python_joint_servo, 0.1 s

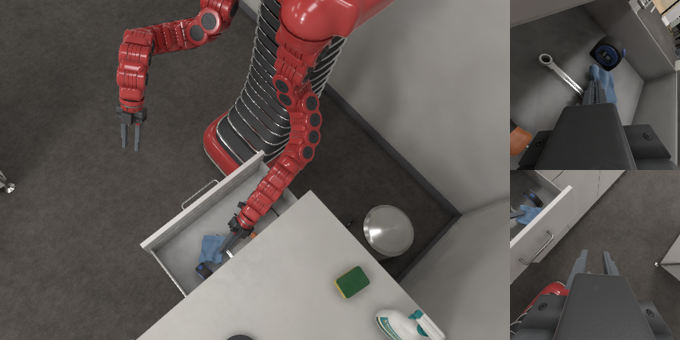R joints -23 13 30 28 71 -35 12, 639 1 277, 46 32 -83, 57 -82 0, 29. L joints 9 1 26 22 56 -13 39, 601 419 36, 77 11 -63, 54 -63 56, 2. Torso joints 638. Camera 739 561 1395, -29 -21 -93, -75 66 9
right.servo_j([-0.396, 0.233, 0.520, 0.493, 1.232, -0.610, 0.216])
right.gripper.move(0.029)
left.servo_j([0.163, 0.010, 0.445, 0.377, 0.978, -0.223, 0.679])
left.gripper.move(0.002)
torso.move(0.638)

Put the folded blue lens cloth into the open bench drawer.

left.servo_j([0.154, 0.010, 0.447, 0.373, 0.977, -0.223, 0.668])
left.gripper.move(0.000)
